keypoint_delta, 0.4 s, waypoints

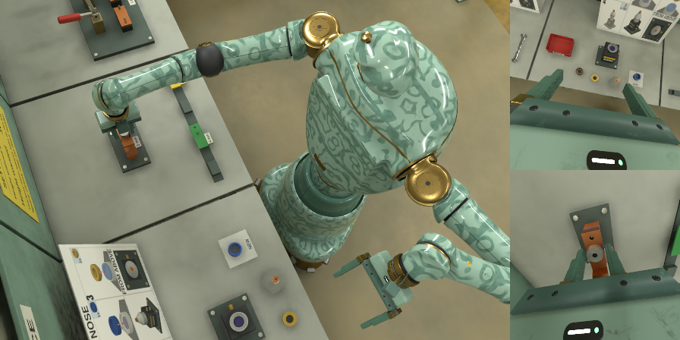R -249 1275 607, 0 100 0, 91 0 42, 36. L 329 1050 119, -57 76 -31, -43 4 90, 110. Base. Camera 1376, 10 93 37, 99 -11 0

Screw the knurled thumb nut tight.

R499500501542500467460501530 L500500500 B500500500
